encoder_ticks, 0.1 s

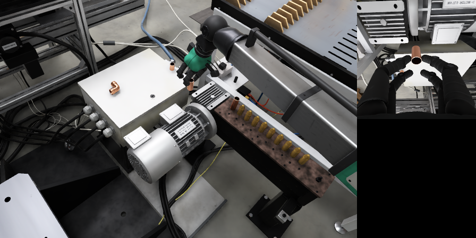R joints 10 122 189 3 -75 -100, 895 -139 132, 27 0 -96, 0 100 0, 20, tips 18 -18 147, 18 18 147, -18 16 146, -18 -16 146. Torso joints 459. Camera 473 386 759, 39 -46 -80, -68 -73 9
2163,122,189,2079,1197,907,20,18,-18,147,18,18,147,-18,16,146,-18,-16,146,459

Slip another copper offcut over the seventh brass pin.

2185,104,171,2083,1194,885,17,18,-16,147,18,16,146,-18,16,146,-18,-16,146,459
